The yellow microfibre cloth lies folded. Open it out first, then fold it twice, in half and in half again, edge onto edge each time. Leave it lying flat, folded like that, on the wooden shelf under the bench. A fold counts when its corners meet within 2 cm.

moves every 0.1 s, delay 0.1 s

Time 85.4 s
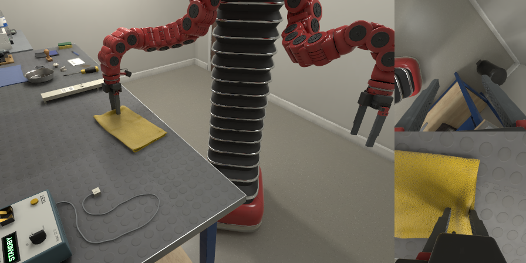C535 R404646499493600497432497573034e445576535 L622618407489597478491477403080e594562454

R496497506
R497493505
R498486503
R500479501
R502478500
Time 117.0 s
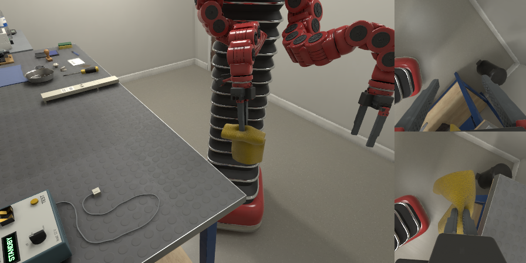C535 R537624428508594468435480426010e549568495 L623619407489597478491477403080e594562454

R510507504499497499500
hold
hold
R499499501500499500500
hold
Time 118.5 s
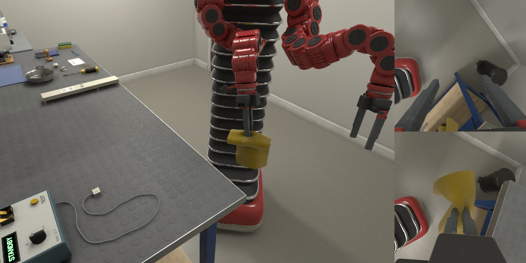C535 R541630429510594467438480424010e550574498 L623622407489597478491477403080e594564454

R500523501e499524499 L499522501e500524500
R500526501e499526499 L499526501e500527500
R499529501e499528500 L499530501e500529501
R499530501e499529500 L499530501e500529501
R499530501e499530500 L500530501e500529501
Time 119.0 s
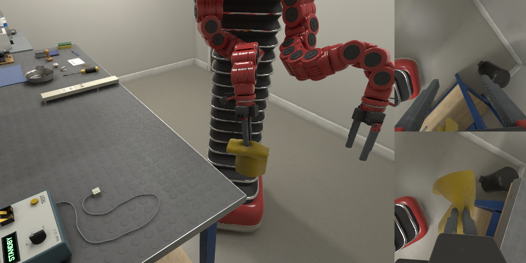C535 R541642429510594467438480424010e550584498 L622633407489597478491477403080e594575454

R499528501e499530499 L500527501e501529500
R499526501e499529499 L500526502e501528500
R499526501e499528499 L499526502e500528500
R500525501e500527499 L499525501e500527500
R499527501e499528499 L499526501e500528500
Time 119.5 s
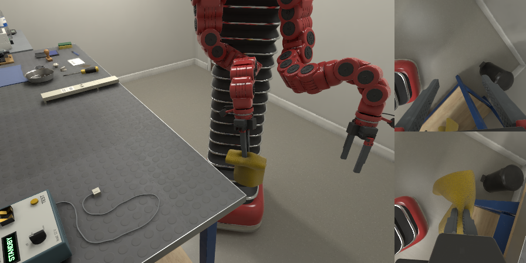C535 R541655429510594467438480424010e550597498 L623646407489597478491477403080e594587454

R499525501e500527499 L499525501e500527499
R499526501e499528499 L499526501e500527500
R500526501e500527499 L499526501e500527500
R500527501e499528499 L500527501e501528500
R500526501e499527499 L500525501e501528500
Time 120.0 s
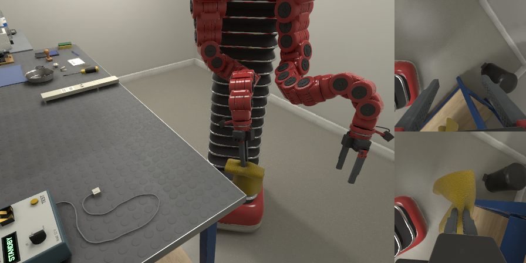C535 R541667429510594467438480424010e550609498 L622658407489597478491477403080e594599454

R499524501e499526499 L500524501e501526500
R499523501e500525499 L499523501e500525500
R499525501e500527499 L499525501e500526500
R500527501e500528499 L499526501e500528500
R500526501e500528499 L500526501e500528500
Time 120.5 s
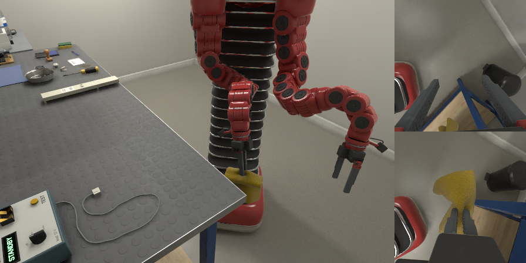C535 R541678429510594467438480424010e550620498 L622670407489597478491477403080e594611454

R500526501e500528499 L500526501e500528500
R499526501e499528499 L500526501e500528500
R499526501e499528499 L499525501e500528500
R499526501e499528499 L499526501e500527500
R500526501e499528499 L499526501e500527500
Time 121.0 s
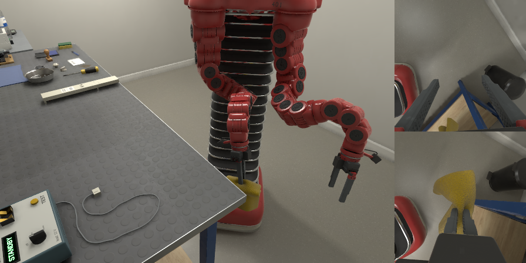C535 R541690429510594467438480424010e550633498 L623682407489597478491477403080e594623454

R500526501e499527499 L500526501e500527500
R500526501e499526499 L500525501e501527500
R500524501e500525499 L499523501e500525500
R499524501e500526499 L499524501e500526500
R499525501e500527499 L499525501e500527500
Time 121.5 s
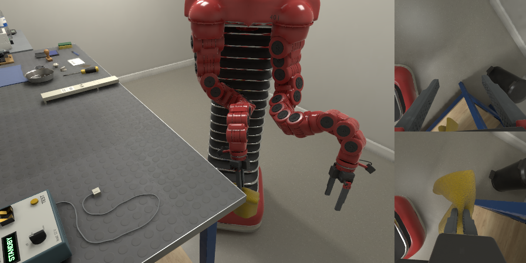C535 R541702429510594467438480424010e550644498 L622693407489597478491477403080e594635454

R499526501e499528499 L500526501e501528500
R500526501e499527499 L500526501e500527500
R500524501e499526499 L500524501e500526500
R500524501e500525499 L499524501e500525500
R500524501e500526499 L499524500e500525499
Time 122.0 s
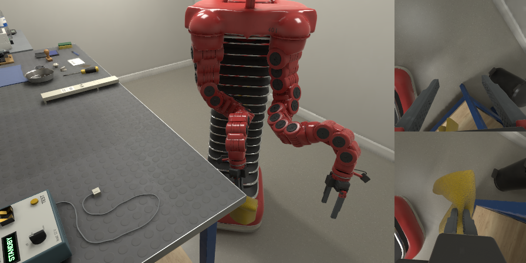C535 R541714429510594467438480424010e550656498 L623705407489597478491477403080e594646454

R500524501e500527499 L499524500e500526499
R499523500e500527498 L500523501e500526499
R499520500e500525498 L500520501e500525498
R500517501e500520498 L500516501e500520499
R500513501e500515499 L500512501e500515499
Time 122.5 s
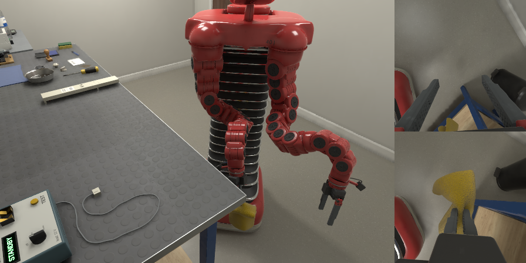C535 R540724429510594467438480424010e550667498 L622715407489597478491477403080e594657454

R500509501e500510499 L499508501e501509501
L499505501e500506500
hold
hold
hold
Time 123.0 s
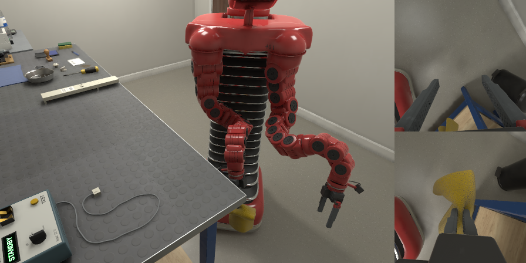C535 R540727429510594467438480424010e550671498 L622718407489597478491477403080e594662454

hold
hold
hold
R500502501 L500501501
R500507501e500508500 L500507500e500508500
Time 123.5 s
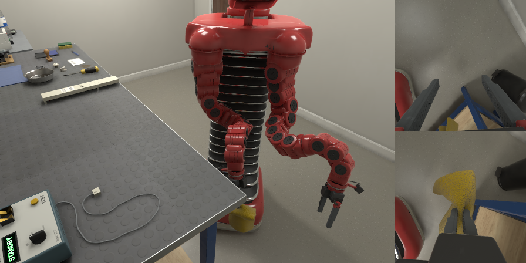C535 R540727429510594467438480424010e550671498 L622718407489597478491477403080e594662454

R500514501e500516500 L500514500e500516500
R499522501e500524499 L499522501e500524499
R500527500e499529500 L500527501e500528500
R500533501e498532500 L499533501e500532501
R500533501e498531501 L500532501e501532501
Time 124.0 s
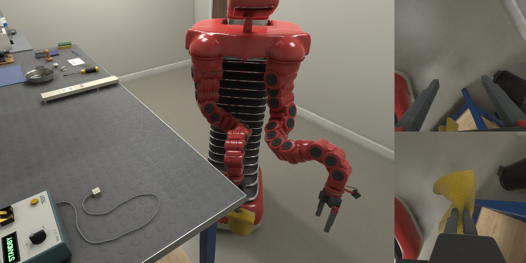C535 R541736429510594467438480424010e550678498 L622727407489597478491477403080e594669454

R499528501e499528500 L500528501e500528501
R499526500e499527499 L500525500e500527500
R499525500e500527499 L499525500e500526500
R500526501e500528499 L499525501e500527500
R500526501e500528500 L500526501e500528500
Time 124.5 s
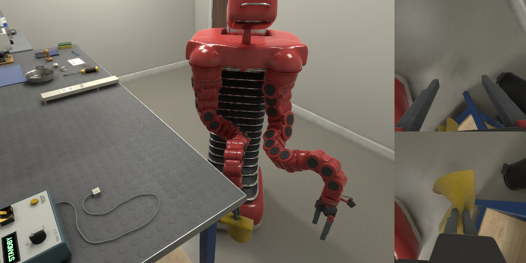C535 R541750429510594467438480424010e550693498 L622741407489597478491477403080e594684454

R500526501e500528499 L500526501e501529500
R499527500e499528499 L500527500e501529500
R499526500e499528499 L499526500e500527500
R499526500e499528499 L500525501e500527500
R500523501e500526499 L500523501e500526499
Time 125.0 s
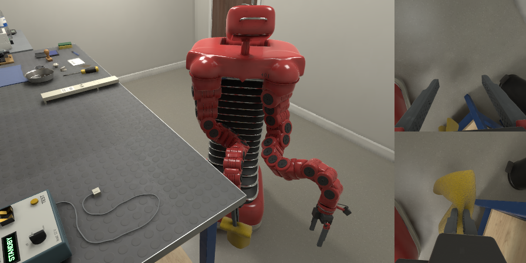C535 R540761429510594467438480424010e550703498 L622752407489597478491477403080e594694454

R500517501e501522499 L500517501e500522498
R500510501e501514499 L499510500
hold
hold
hold
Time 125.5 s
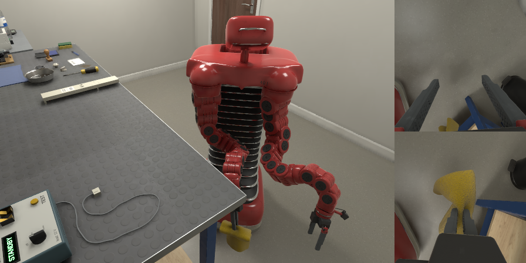C535 R540767429510594467438480424010e550711498 L622758407489597478491477403080e594702453

hold
hold
L500499501
hold
hold
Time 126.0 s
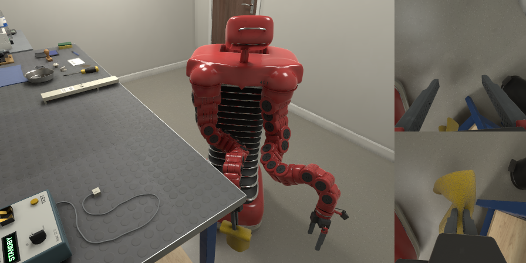C535 R540767429510594467438480424010e550711498 L622758407489597478491477403080e594702454

hold
hold
hold
hold
R493499500499499501500
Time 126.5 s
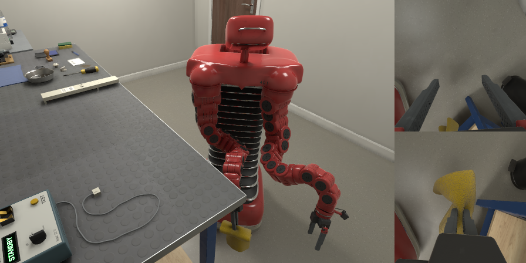C535 R540767429510594467438480424010e550711498 L622758407489597478491477403080e594702454

R483499500499499502500
R466499500498500503500
R453499499498500505500e486500493
R442499499498500506500e482500491
R437499498497500507500e479501489
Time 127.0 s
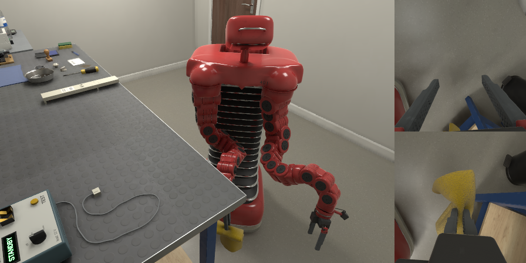C535 R529767429506593465438476425010e546713497 L622758407489597478491477403080e594702454

R435499499497501507500e478501488
R434499499497501507500e476502487
R435499499497501507500e474504487
R436499500497501507500
R439500504497501507500e473506491
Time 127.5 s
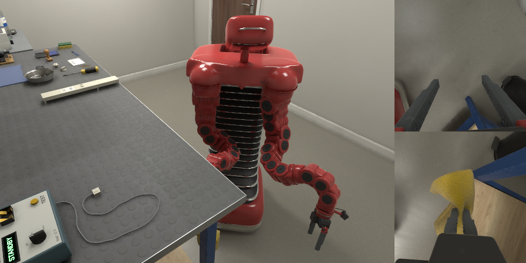C535 R500767429497592462440468427009e536713491 L622759407489597478491477403080e594702454

R441501509498501508500e478502494
R445503514498501508500e480503498
R447503517499502508500e480508501
R449504520499502508500e478512504
R449504520499502508500e477513505
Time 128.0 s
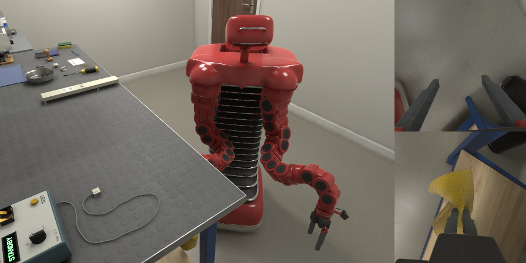C535 R476769434487591460442460429009e525715489 L622759407489597478491477403080e594702454

R449504521499501508500e477512505
R449504520499501508500
R450504520499501508500
R450504519499502508500
R454506516499502507500
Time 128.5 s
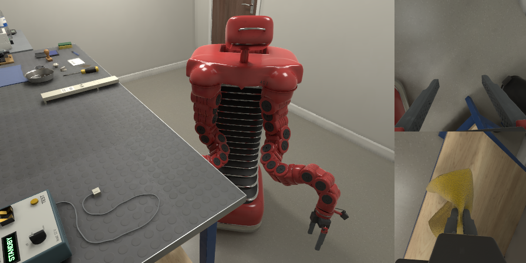C535 R454771443476589460446454430009e514721491 L622758407489597478491477403080e594702454

R458509511499501507500
R466514500498501506500e483509499
R473518490497500505500e486511499
R479521483496501504500e487512498
R484522481495500503500
